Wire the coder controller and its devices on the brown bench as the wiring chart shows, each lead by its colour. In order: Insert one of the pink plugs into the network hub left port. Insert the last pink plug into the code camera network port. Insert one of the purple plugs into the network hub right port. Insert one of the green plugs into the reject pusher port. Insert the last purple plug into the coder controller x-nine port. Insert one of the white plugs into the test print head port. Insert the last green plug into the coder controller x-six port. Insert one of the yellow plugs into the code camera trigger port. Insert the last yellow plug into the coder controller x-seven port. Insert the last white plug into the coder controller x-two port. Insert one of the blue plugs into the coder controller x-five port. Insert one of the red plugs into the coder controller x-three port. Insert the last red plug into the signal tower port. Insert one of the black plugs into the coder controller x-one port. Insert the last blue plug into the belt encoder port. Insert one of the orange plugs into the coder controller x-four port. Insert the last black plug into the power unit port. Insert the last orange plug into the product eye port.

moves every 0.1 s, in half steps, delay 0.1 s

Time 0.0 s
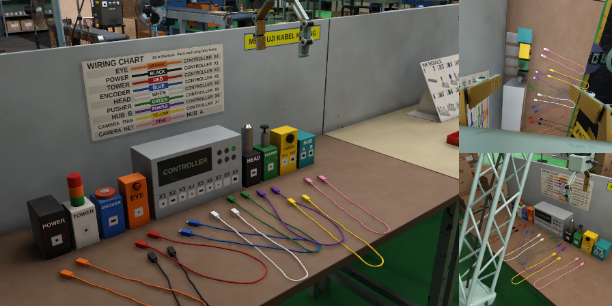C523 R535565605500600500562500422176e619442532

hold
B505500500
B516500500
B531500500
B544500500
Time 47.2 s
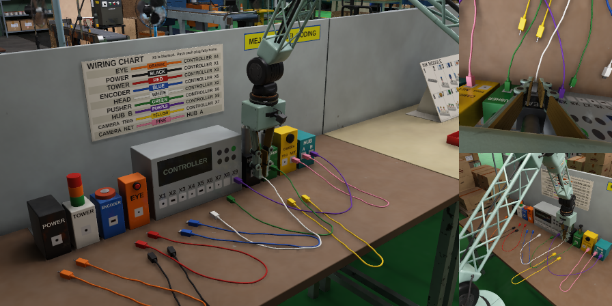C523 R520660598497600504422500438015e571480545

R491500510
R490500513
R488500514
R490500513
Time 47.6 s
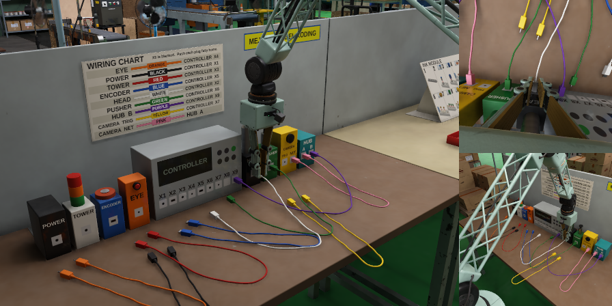C523 R519660599498600504422500438015e571481546

hold
hold
hold
R497500503
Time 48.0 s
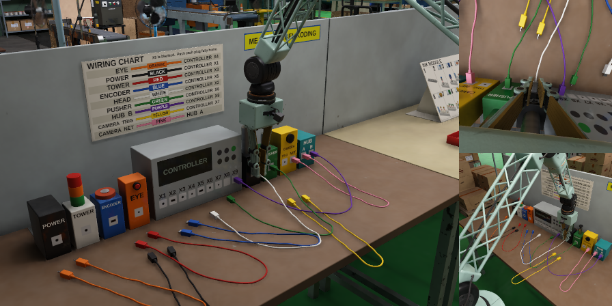C523 R518660599498600503422500438015e570481546

R500500500503500501514
R500500500501500502508
hold
hold
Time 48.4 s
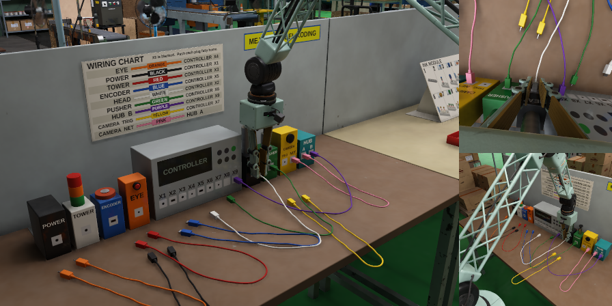C523 R518660599497600504422500438024e571481546

R502496499
R503480497
R500462489503502501504
R477456466503504501500
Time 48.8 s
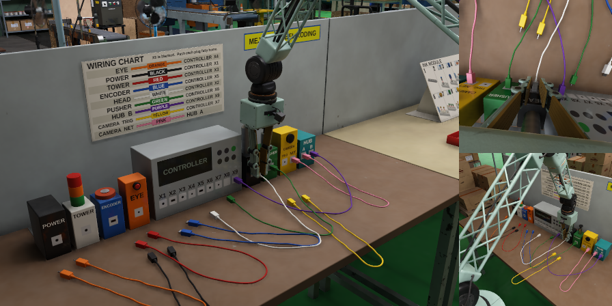C523 R519658599497600504422500438023e572480545

R454466443503506501500
R436484429503506501500
R431496423503504501500
R430504425503504503500
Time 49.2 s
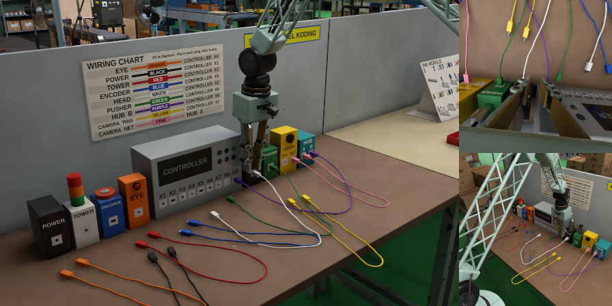C523 R510651589495600506419500441027e569474536

R436506431503506503500
R458512452503506503500
R477518475502504504500
R492516490
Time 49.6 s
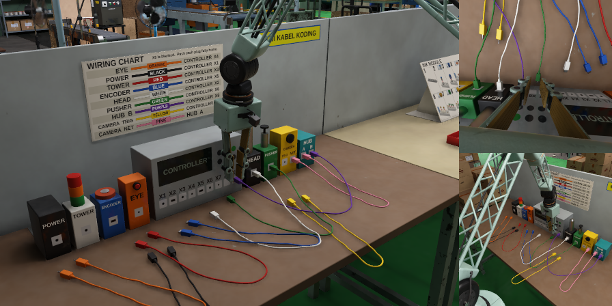C523 R498653575495599510417502444027e560474526

R499510498
hold
R500502500
hold
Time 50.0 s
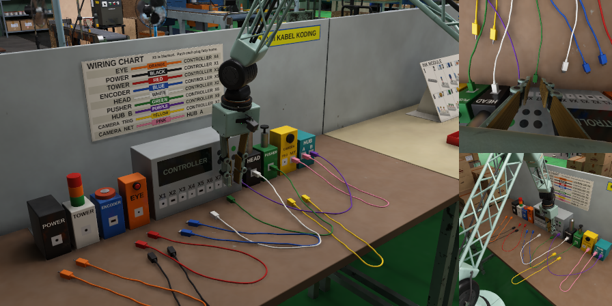C523 R497655574494599510417501445027e559475526

hold
R500524500
R502548499
R502564499500502500500
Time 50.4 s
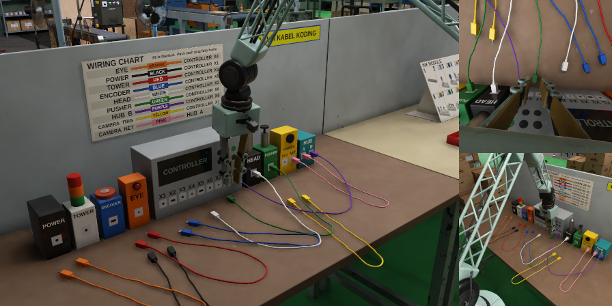C523 R497656574494599510417500445027e558476526

R502558499
R499546498
R499532498
hold
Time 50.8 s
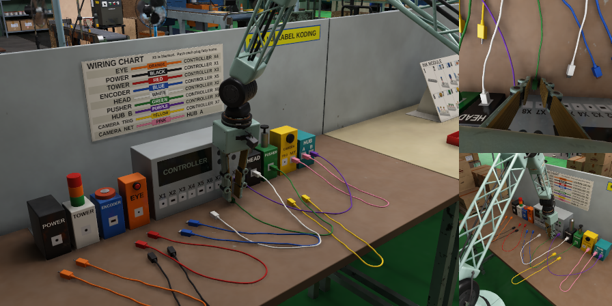C523 R497669574494599510416500446027e553485529

R500502500
hold
R501500502500500500473
hold
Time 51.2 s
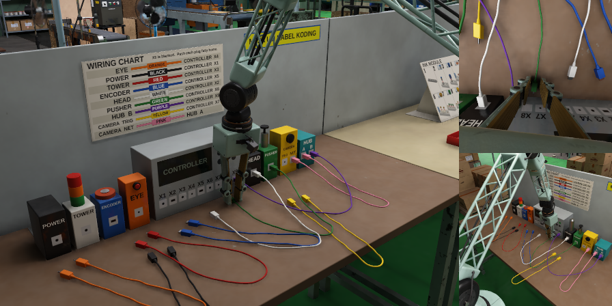C523 R497671573494599510416500446027e553486530

hold
hold
hold
hold
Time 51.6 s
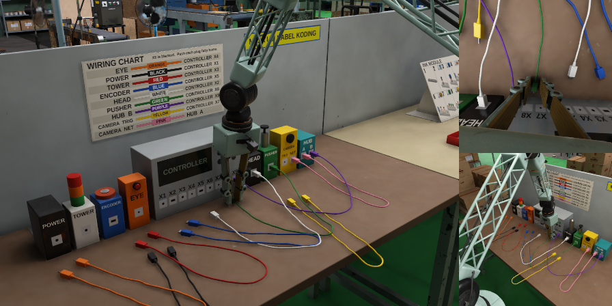C523 R497671574494599510416500446027e553486530

hold
hold
hold
hold
R500478500500498500500
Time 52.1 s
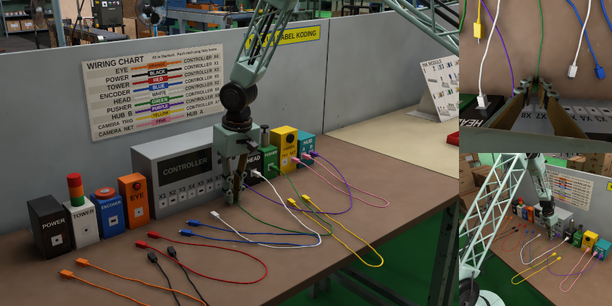C523 R497671574494599510416500446015e553486530

R499454498500496500500
R494424492500494500500
R485416485500494500500
R466440466499492498500
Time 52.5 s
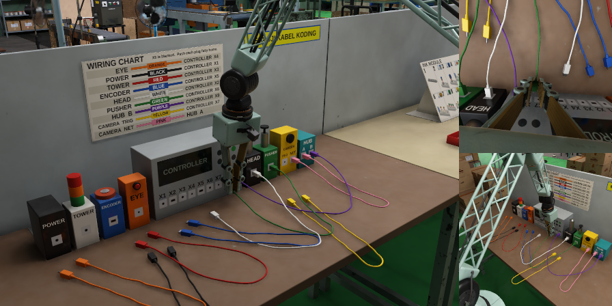C523 R496659573492599511418500443015e556479527

R451480456499492498500
R456522467499494498500
R475536487500494500500
R486530502
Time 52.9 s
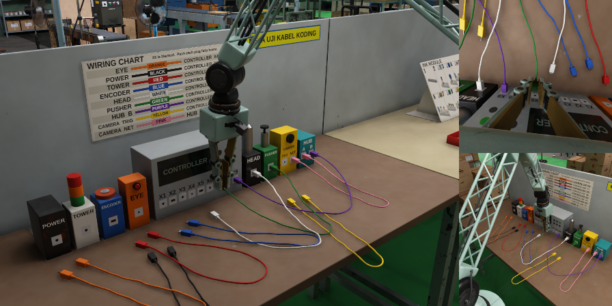C523 R488656565494599510421502439015e554477520

R490518508
R493508509
R494504507
R497500503
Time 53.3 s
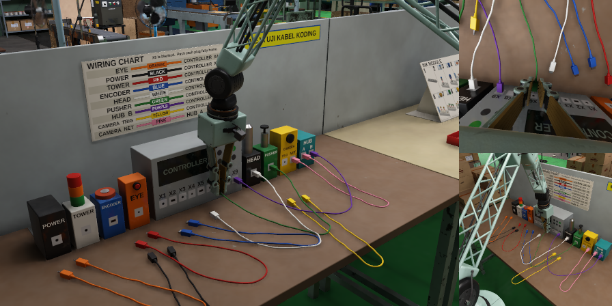C523 R486660567493599510422500438015e552481522

hold
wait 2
R498500501
R495500504
R492500508
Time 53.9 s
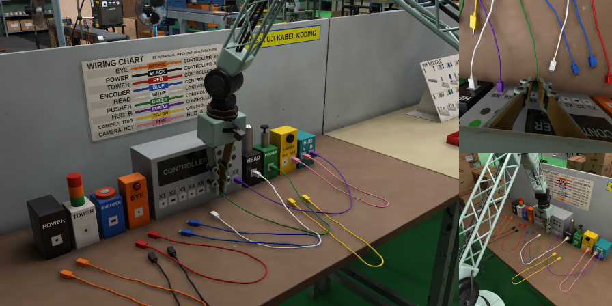C523 R486660568492599510422500438015e552481522

R493500509
R495500509
R492500508
R491500510
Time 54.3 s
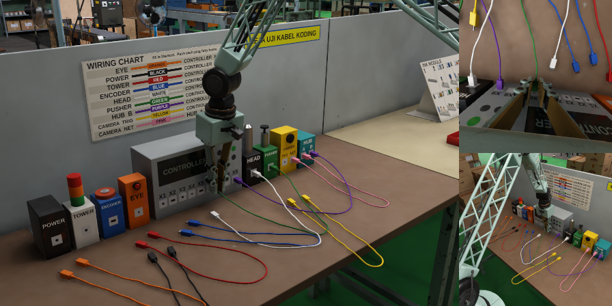C523 R484660569493599510422500438015e551482523

R491500510
R489500511
R488500514
R488500514
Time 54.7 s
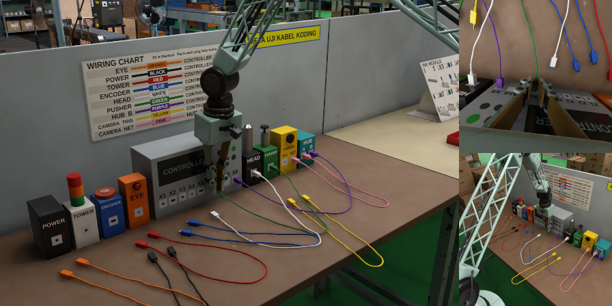C523 R483660570493599509422500438015e551483524

hold
hold
hold
R495500504
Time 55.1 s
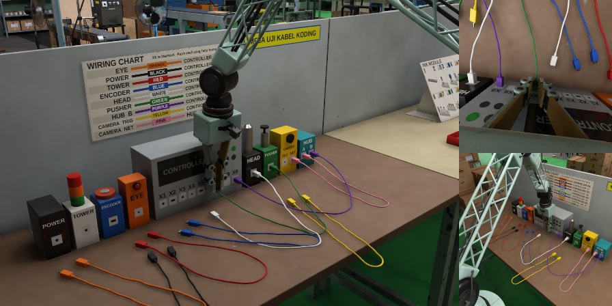C523 R483660571494599509422501438015e551483524

R498500501502500504514
R500500500501500502508
R500500500
hold
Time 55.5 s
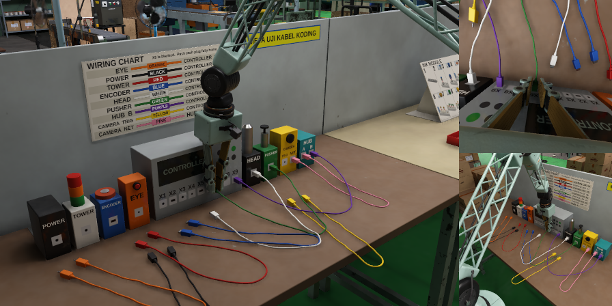C523 R483660571492599509422500438024e551483524

hold
hold
R500496500
R503478497
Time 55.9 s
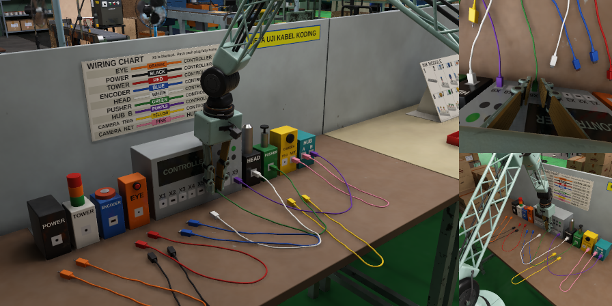C523 R483660571493599509422500438023e551483524

R511460495500500500504
R543456499500502500500
R576466505499506498500
R602484509497508497500
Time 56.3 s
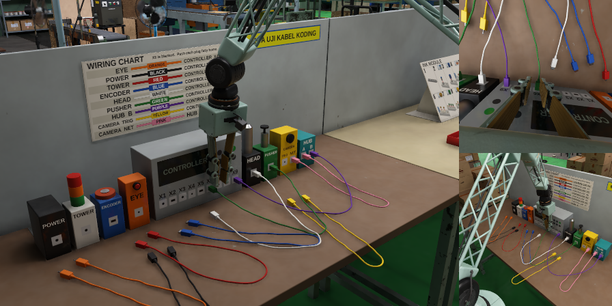C523 R489652570493599510421500439027e555477522

R607494512497506497500
R609502513497506497500
R611502512496506495500
R611500512496508495500
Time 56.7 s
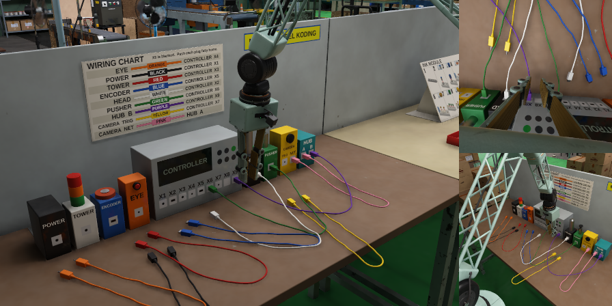C523 R512651573493599509418499443027e567468526

R609502513496508495500
R609500513498506494500
R609502513498506494500
R607504512496508495500
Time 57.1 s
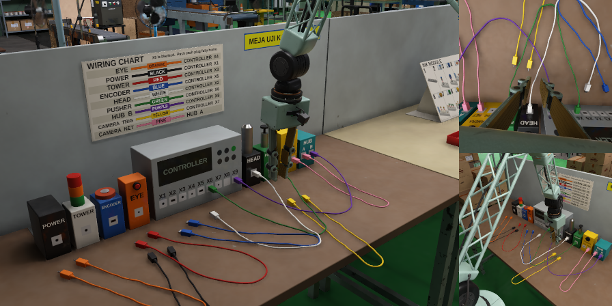C523 R535651575494600507416499446027e578462532

R598506511495508493500
R568512508497506493500
R536518504498506494500
R515518500
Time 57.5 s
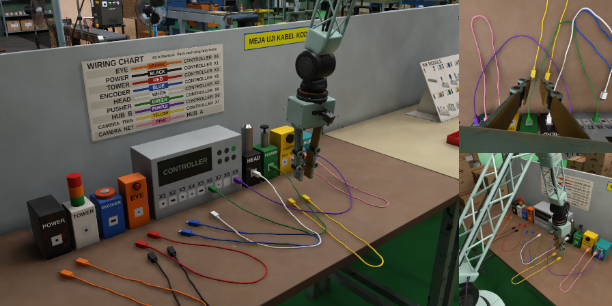C523 R553653577496600505413499451027e588460537

R504512500
hold
hold
hold
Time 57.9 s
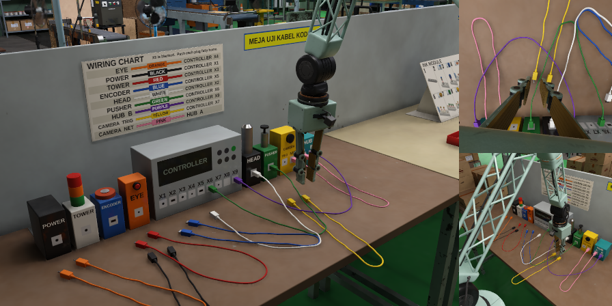C523 R554655577497600504412500452027e587462539

hold
R503506497500500500473
R507510491500502500500
R509514485500504500500
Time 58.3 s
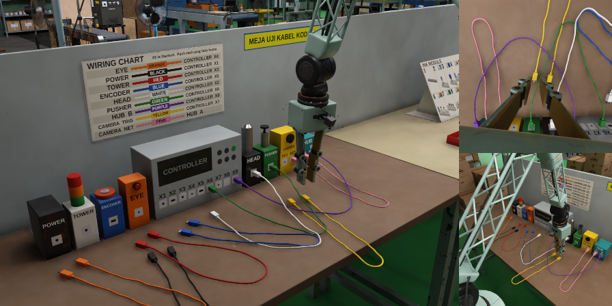C523 R555656577497600504412500452019e587462539

R511518485500504500500
R507536491500504500500
R503550497500504500500
R499548498500504500500
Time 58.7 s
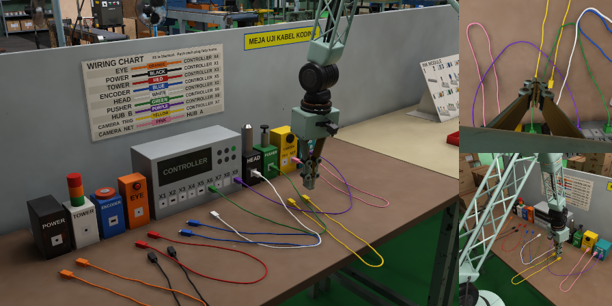C523 R556660574497600505411500454000e585464541

R501530497500502500527
R500514500
hold
hold
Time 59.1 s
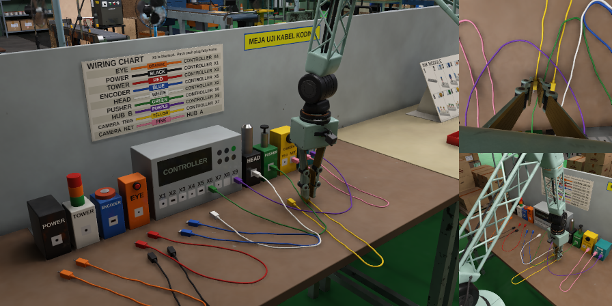C523 R556668574498600505410500456018e581470545

hold
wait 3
R500502500
R500508500
R500514500
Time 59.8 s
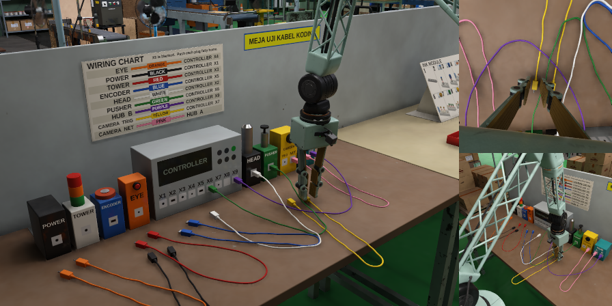C523 R556668574497600505410500456027e581470545

R500516500
R500512500
hold
hold
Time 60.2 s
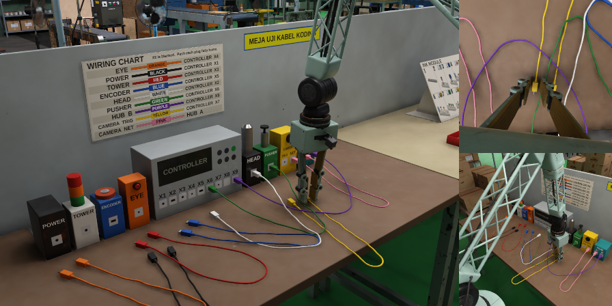C523 R556671574498600504410500456027e580473546

R500498500500500500473
R500500500
hold
hold
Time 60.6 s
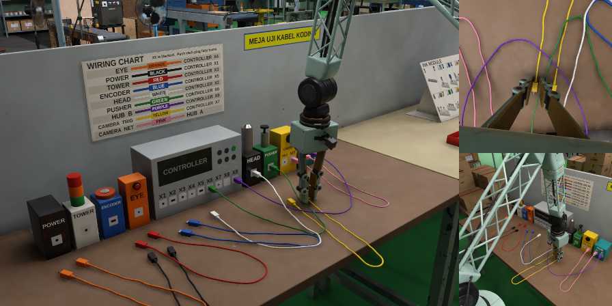C523 R556671574498600504410500456015e580473546

hold
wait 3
R500480500
R500458500
R500432506500496500500
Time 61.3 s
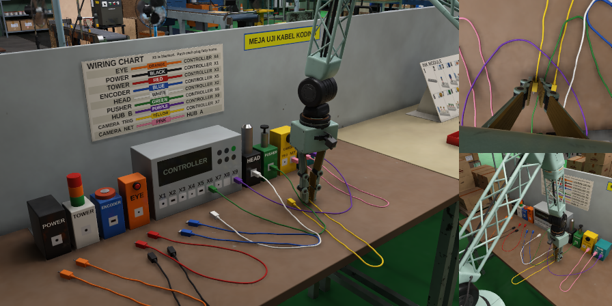C523 R556669574497600505410500456015e581472545

R499422518499492498500
R495428545499490498500
R492446573499490498500
R490474595497490499500
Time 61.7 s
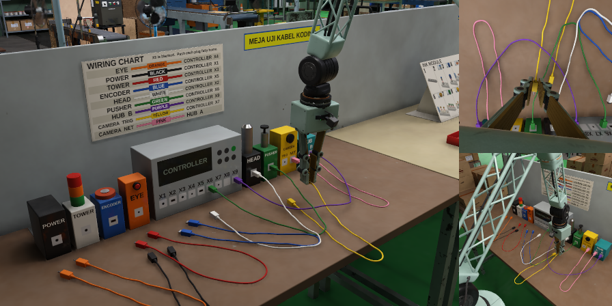C523 R556656577497600505412500452015e588461539

R491490602500488500500
R490502606503488501500
R491506602504490500500
R490518591504490500500
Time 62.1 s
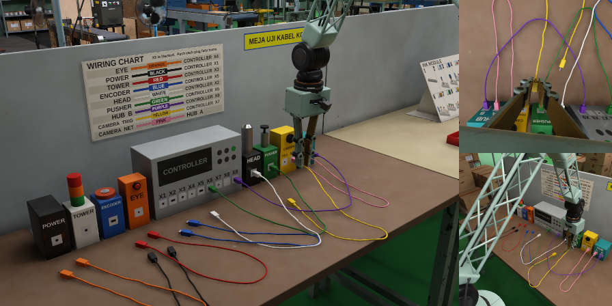C523 R554650599498600502417499444015e593465548

R490530576505490502500
R494538548505492502500
R495538524
R493528514
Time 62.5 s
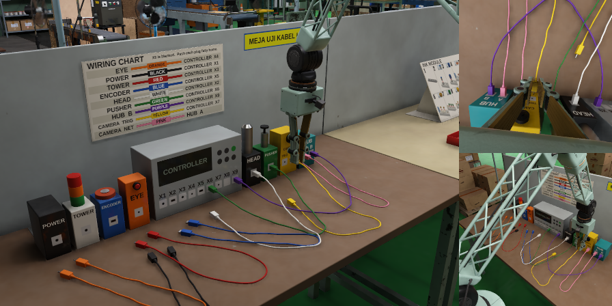C523 R552656615498600502421499438015e592474557

R493516509
R493508509
R494502507
hold
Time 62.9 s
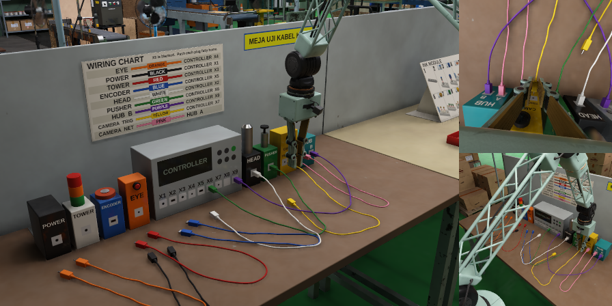C523 R551660617497600504421500438015e591477559

R498500501
hold
hold
hold
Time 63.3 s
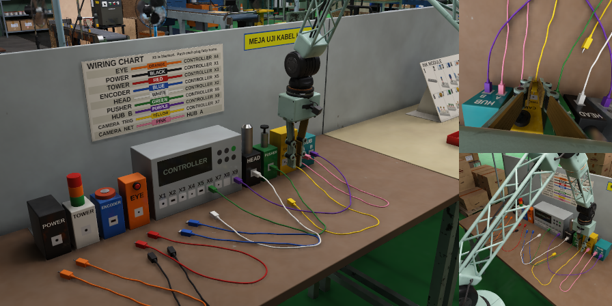C523 R550660618497600504421500438015e590478559

R497500503
R494500507
R493500509
R493500509
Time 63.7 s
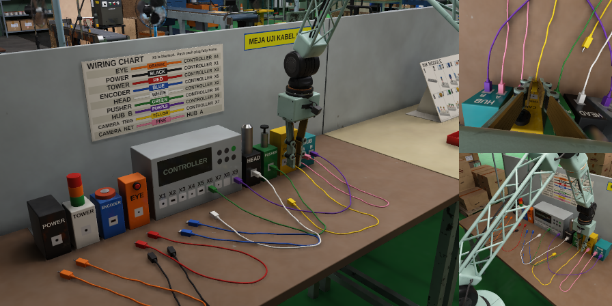C523 R549660618497600504421500438015e590478560

R494502507
R494502507
R493500509
R491500510
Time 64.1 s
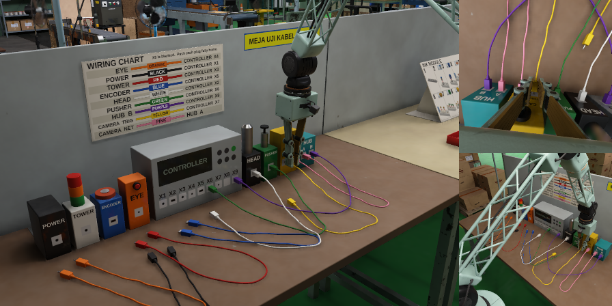C523 R548660620497600504421500438015e590479560

R491500510
R491500510
R490500513
R488500514
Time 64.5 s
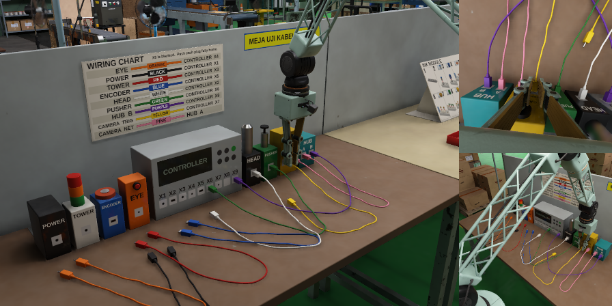C523 R547660621498600503421500438015e589480561

hold
R493500509
hold
hold
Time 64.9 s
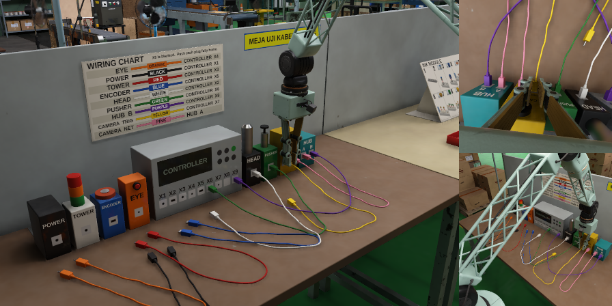C523 R547660622498600503421500438015e589481561

R495500504
R500500500503500501514
R500500500501500502508
hold
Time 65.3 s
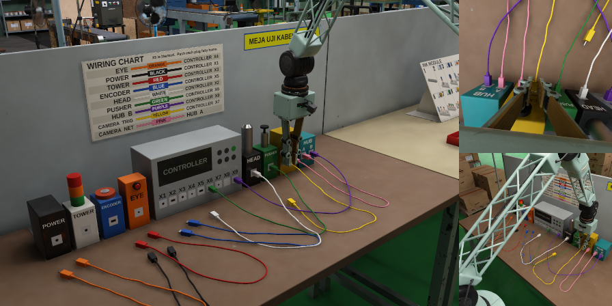C523 R547660622497600504421500438015e589480561

hold
R501496497
R502478495
R503460486500502500504
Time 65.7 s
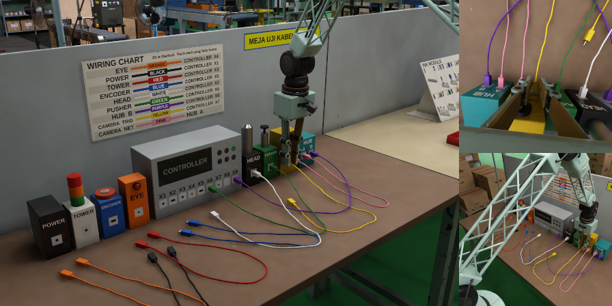C523 R547660622497600504421500438023e589480561

R500456452500506500500
R496468419500508500500
R491484395499510498500
R489494390499512498500
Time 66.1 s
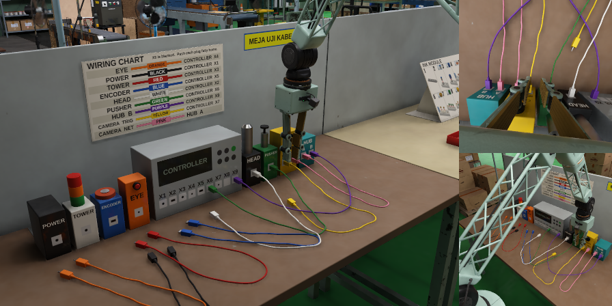C523 R547652612496600504419500441027e590471553

R488502388499512498500
R489502385497510499500
R489502390496510500500
R489504401496510500500
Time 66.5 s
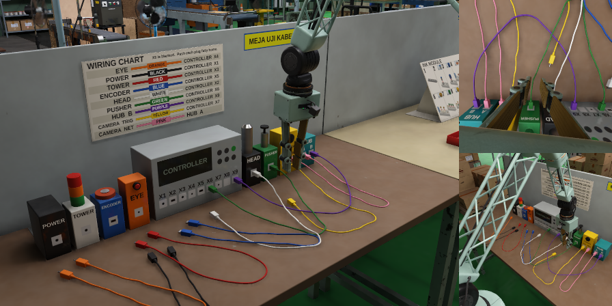C523 R544651588497600506414501448027e585464540

R493512427496510500500
R497520456496510500500
R499518481
R500512494497502499500
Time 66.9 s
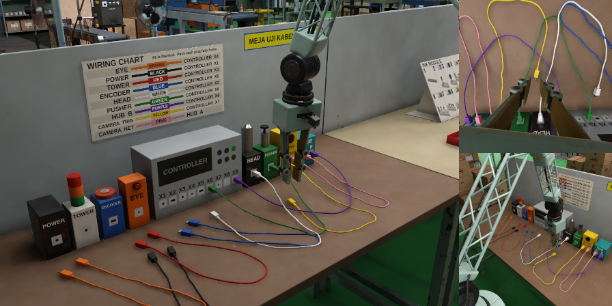C523 R543654572497600506411500455027e580462533

hold
hold
hold
hold
